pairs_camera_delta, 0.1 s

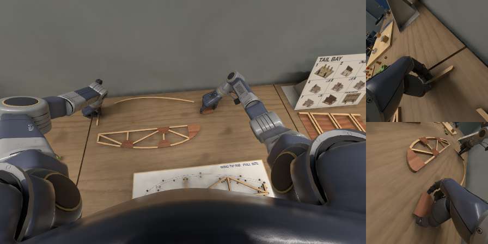R 149 -71 823, -4 46 88, -95 27 -18, 45, tips 15 5 124, 15 87 125, 6 44 65, -10 41 57, -22 41 52. L -511 -47 811, 0 45 89, 99 -13 6, 4, tips 15 -38 124, 23 -57 125, 5 -56 125, -10 -43 56, -22 -42 51. Base. Head -6 63. Camera 719, 0 -45 -89

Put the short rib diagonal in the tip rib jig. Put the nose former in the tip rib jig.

R: position x=+1 y=-2 z=-4 grip=-15 thumb thumb_x=+0 thumb_y=+8 thumb_z=+0 index index_x=+0 index_y=-8 index_z=+0 middle middle_x=+0 middle_y=+1 middle_z=-2 ring ring_x=-1 ring_y=+1 ring_z=-1 little little_x=+0 little_y=+1 little_z=-1 | L: position x=-1 y=-2 z=-4 grip=-4 thumb thumb_x=+0 thumb_y=-9 thumb_z=-3 index index_x=-1 index_y=+4 index_z=-1 middle middle_x=+1 middle_y=+4 middle_z=-2 ring ring_x=+0 ring_y=+0 ring_z=+0 little little_x=+0 little_y=+0 little_z=+0
